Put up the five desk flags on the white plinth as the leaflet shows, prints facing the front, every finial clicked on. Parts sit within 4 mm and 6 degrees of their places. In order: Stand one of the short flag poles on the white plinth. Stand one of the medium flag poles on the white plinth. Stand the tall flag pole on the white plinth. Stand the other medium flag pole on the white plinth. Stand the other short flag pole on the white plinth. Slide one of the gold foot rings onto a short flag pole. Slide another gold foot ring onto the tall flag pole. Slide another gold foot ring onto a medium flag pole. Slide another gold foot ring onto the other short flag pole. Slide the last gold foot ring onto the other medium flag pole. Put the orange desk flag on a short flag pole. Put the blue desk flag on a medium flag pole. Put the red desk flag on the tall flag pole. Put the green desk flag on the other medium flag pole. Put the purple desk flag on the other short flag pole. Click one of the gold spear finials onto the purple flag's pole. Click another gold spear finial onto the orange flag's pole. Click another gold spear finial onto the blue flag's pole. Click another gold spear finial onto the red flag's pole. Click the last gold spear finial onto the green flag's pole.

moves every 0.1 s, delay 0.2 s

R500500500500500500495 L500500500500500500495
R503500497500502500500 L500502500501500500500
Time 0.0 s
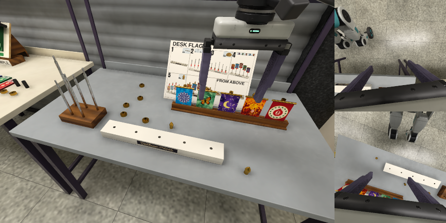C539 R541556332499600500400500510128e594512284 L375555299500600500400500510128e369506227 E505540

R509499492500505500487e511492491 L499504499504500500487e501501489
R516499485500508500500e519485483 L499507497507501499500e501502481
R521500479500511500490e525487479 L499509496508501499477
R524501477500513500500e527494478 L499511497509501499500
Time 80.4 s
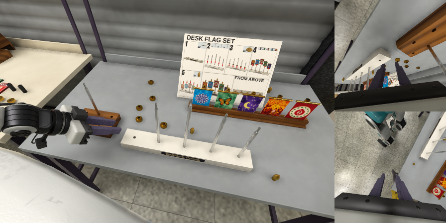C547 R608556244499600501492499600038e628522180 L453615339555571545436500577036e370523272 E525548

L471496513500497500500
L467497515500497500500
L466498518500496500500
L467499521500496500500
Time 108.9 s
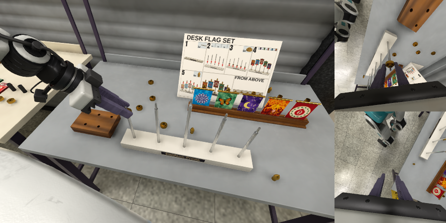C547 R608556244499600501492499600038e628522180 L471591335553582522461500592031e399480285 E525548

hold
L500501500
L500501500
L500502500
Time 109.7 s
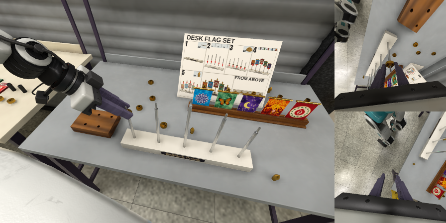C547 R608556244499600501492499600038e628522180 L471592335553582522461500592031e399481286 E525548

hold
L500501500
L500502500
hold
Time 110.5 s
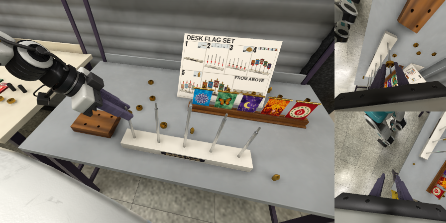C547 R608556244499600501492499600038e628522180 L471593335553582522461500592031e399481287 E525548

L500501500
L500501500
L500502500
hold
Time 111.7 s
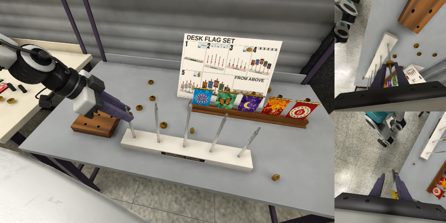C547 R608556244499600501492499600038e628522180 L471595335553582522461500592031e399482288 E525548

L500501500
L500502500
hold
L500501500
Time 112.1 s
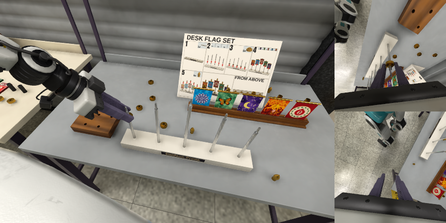C547 R608556244499600501492499600038e628522180 L471596335553582522461500592031e399483289 E525548

L500501500
L500502500
hold
L500501500
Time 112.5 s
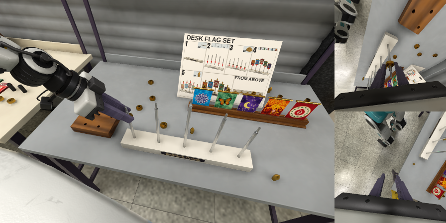C547 R608556244499600501492499600038e628522180 L471597335553582522461500592031e399483289 E525548

L500501500
L500502500
L500502500
hold
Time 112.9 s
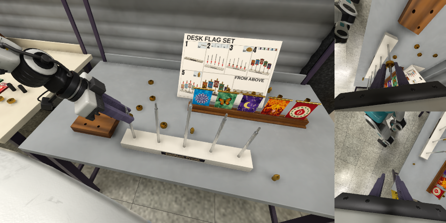C547 R608556244499600501492499600038e628522180 L471597335553582522461500592031e399484290 E525548

L500501500
L500502500
hold
L500501500
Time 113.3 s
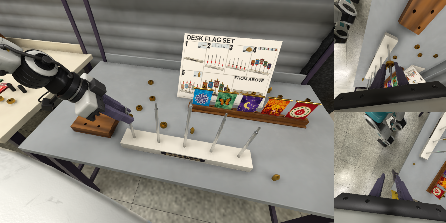C547 R608556244499600501492499600038e628522180 L471598335553582522462500592031e399484290 E525548

L500501500
L500502500
hold
L500501500
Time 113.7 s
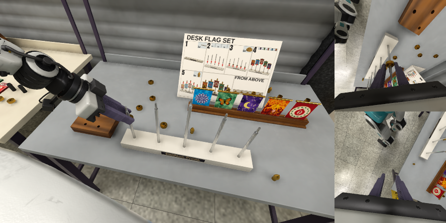C547 R608556244499600501492499600038e628522180 L471599335553582522462500592031e399485291 E525548

L500501500
L500502500
hold
L500501500
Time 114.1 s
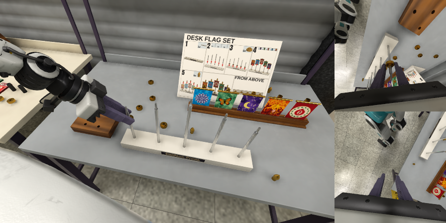C547 R608556244499600501492499600038e628522180 L471599335553582522461500592031e399485291 E525548

L500502500
hold
L500501500
L500501500
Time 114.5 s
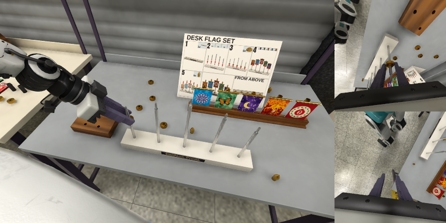C547 R608556244499600501492499600038e628522180 L471600335553582522461500592031e399486292 E525548

L500502500
hold
L500501500
L500501499
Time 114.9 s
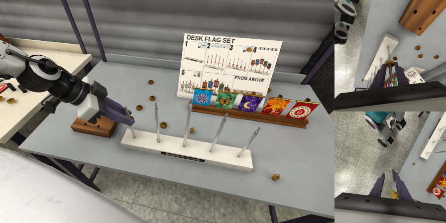C547 R608556244499600501492499600038e628522180 L471601335553582522461500592031e399486293 E525548

L500502499
L500502500
hold
L500501500
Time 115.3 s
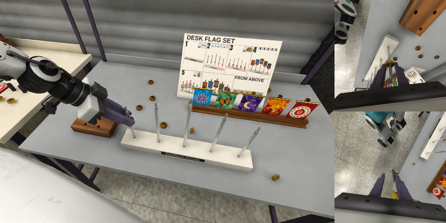C547 R608556244499600501492499600038e628522180 L471601335553582522461500592031e398487293 E525548

L500502500
L500502500
hold
L500501500
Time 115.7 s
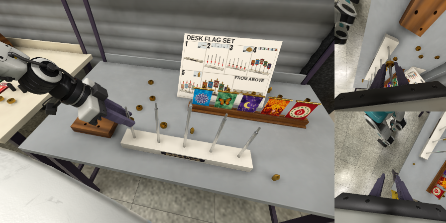C547 R608556244499600501492499600038e628522180 L471602335553582522461500592031e398487293 E525548

hold
L500502500
hold
L500501500
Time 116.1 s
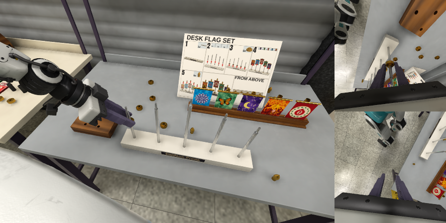C547 R608556244499600501492499600038e628522180 L471603335553582522461500592031e398487294 E525548

L500501500
L500502500
hold
L500501500
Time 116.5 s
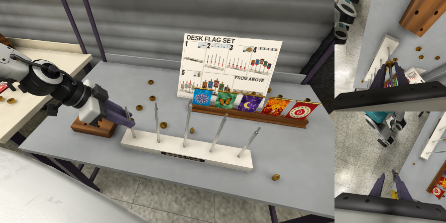C547 R608556244499600501492499600038e628522180 L471603335553582522461500592031e398488294 E525548

L500501500
L500502500
hold
L500501500
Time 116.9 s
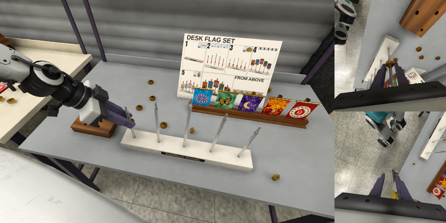C547 R608556244499600501492499600038e628522180 L471604335553582522461500592031e398488295 E525548

L500501500
L500502500
hold
L500501500
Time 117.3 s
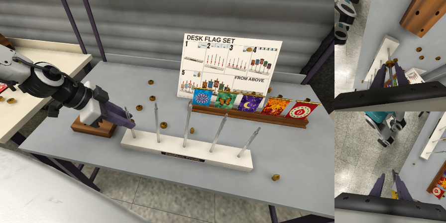C547 R608556244499600501492499600038e628522180 L471605335553582522462500592031e398489295 E525548

L500501500
L500502500
hold
L500501500
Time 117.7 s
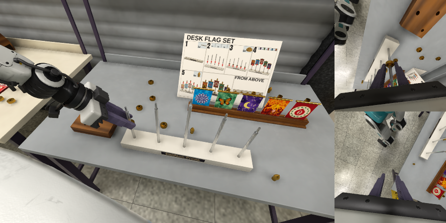C547 R608556244499600501492499600038e628522180 L471605335553582522461500592031e398489296 E525548

L500501500
L500502500
hold
L500501500
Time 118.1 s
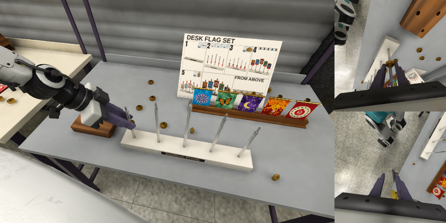C547 R608556244499600501492499600038e628522180 L471606335553582522461500592031e398490296 E525548

L500501500
L500502500
hold
L499501500
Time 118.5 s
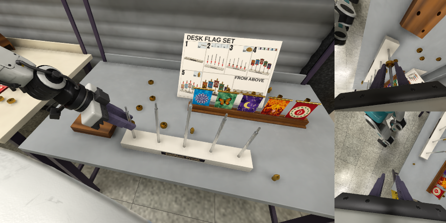C547 R608556244499600501492499600038e628522180 L471606335553582522461500592031e398490297 E525548

L499502500
L500502500
hold
L500501500
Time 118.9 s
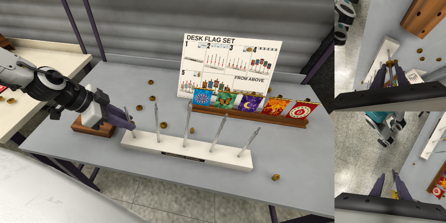C547 R608556244499600501492499600038e628522180 L471607335553582522461500592031e398491297 E525548

L500502500
hold
L500501500
L500501500
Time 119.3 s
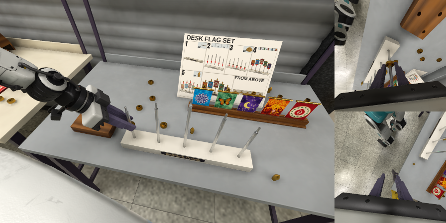C547 R608556244499600501492499600038e628522180 L471608335553582522461500592031e398492298 E525548

L500502500
hold
hold
hold
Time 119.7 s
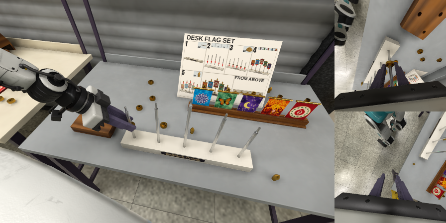C547 R608556244499600501492499600038e628522180 L471609335553582522461500592031e398492298 E525548

L500502500
L500504500
L500506500
L500506500
L500506500
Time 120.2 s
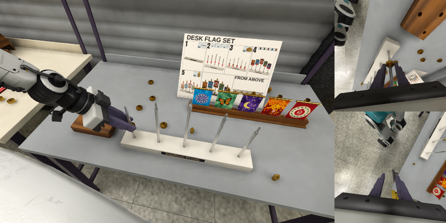C547 R608556244499600501492499600038e628522180 L471610335553582522461500592031e398493299 E525548

L500506499
L500505500
L500505500
L500505500
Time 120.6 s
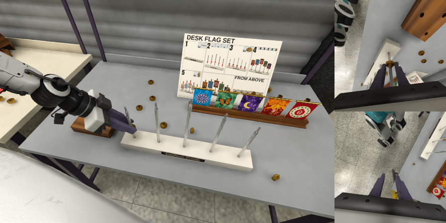C547 R608556244499600501492499600038e628522180 L471612335553582522462500592031e397495300 E525548

L500505501
L500505501
L500505500
L501505500
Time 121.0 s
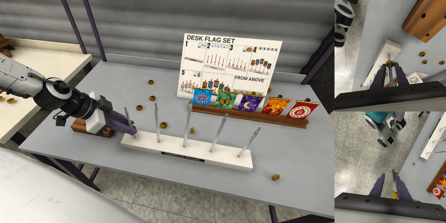C547 R608556244499600501492499600038e628522180 L471615335553582522461500592031e397497302 E525548

L501505500
L500505500
L500505500
L500505500
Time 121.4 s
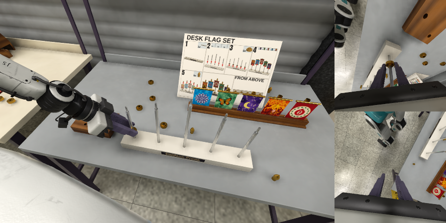C547 R608556244499600501492499600038e628522180 L472617335553582522461500592031e397499303 E525548

L500505500
L500506500
L500506500
L500505500
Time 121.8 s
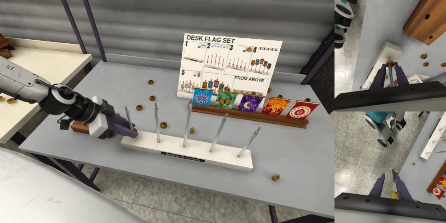C547 R608556244499600501492499600038e628522180 L472619335553582522461500592031e397502304 E525548

L500505499
L500505499
L500506500
L500506500
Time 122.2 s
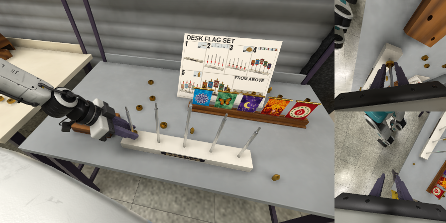C547 R608556244499600501492499600038e628522180 L472622335553582522461500592031e397504306 E525548

L500506500
L500505500
L500504500
L499504500
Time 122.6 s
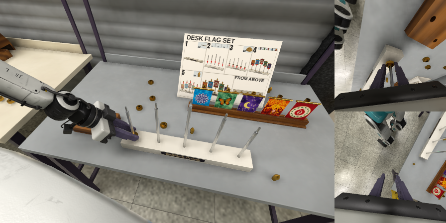C547 R608556244499600501492499600038e628522180 L472624335553582522462500592031e396506307 E525548

L499503500
L500502500
L500502500
L500503500
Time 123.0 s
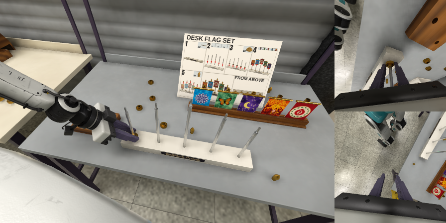C547 R608556244499600501492499600038e628522180 L471626335553582522461500592031e396508307 E525548

L500500500
hold
hold
hold
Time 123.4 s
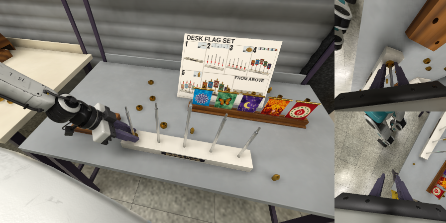C547 R608556244499600501492499600038e628522180 L471626335553582522461500592031e396509307 E525548

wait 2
L500500500500500500520
hold
L500499499
L497494498
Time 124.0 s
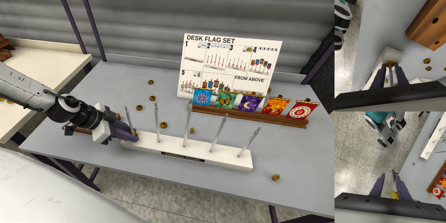C547 R608556244499600501492499600038e628522180 L471626335553582522461500592031e396508307 E525548

L491489497
L483486494
L477486491
L479490491
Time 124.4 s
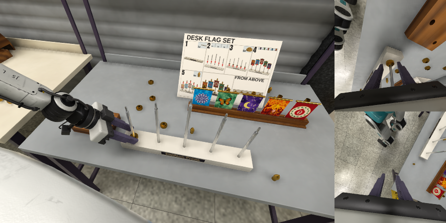C547 R608556244499600501492499600038e628522180 L469624334553582522461500592051e394506305 E525548

L484494492
L491497496
L497499499
hold
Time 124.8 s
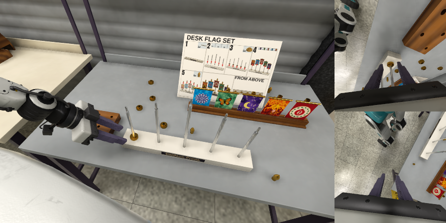C547 R608556244499600501492499600038e628522180 L461619331553582522461500592051e388502294 E525548

hold
hold
hold
hold
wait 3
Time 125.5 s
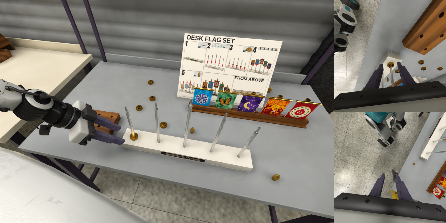C547 R608556244499600501492499600038e628522180 L460619331553582522461500592051e387502293 E525548

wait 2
Le497503498
Le496504497
Le495505496
Le493506495
Le491509493
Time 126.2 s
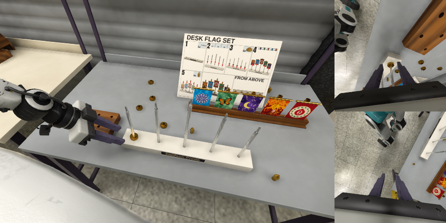C547 R608556244499600501492499600038e628522180 L460619330553582522461500592051e387502293 E525548

Le486514489
Le482518485
Le479523483
Le479525482
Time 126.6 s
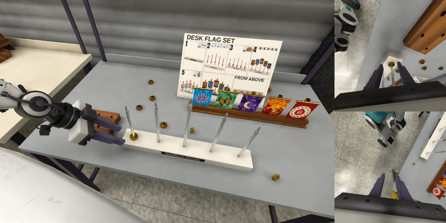C547 R608556244499600501492499600038e628522180 L461618330554581521462501593051e386503292 E525548

Le486520486
Le489517488
Le491516489
Le492515490
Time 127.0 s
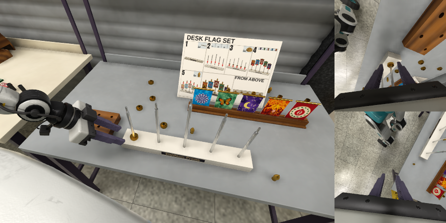C547 R608556244499600501492499600038e628522180 L460619331553582522461500592051e378513285 E525548

Le493514491
Le494513492
Le495513493
Le496512493
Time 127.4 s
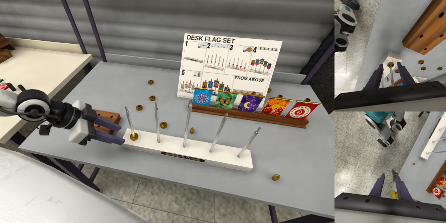C547 R608556244499600501492499600038e628522180 L460619330553582522461500592051e374519281 E525548

Le496511493
hold
hold
hold
